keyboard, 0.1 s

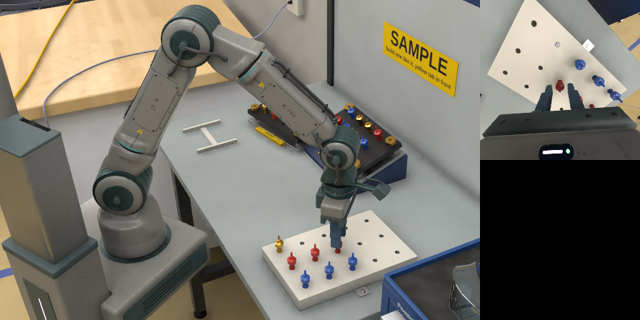R 142 907 1055, 0 100 0, -38 0 -92, 29. Base. Camera 1782, -4 55 83, 100 7 0

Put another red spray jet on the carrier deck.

> a1 f5 s1
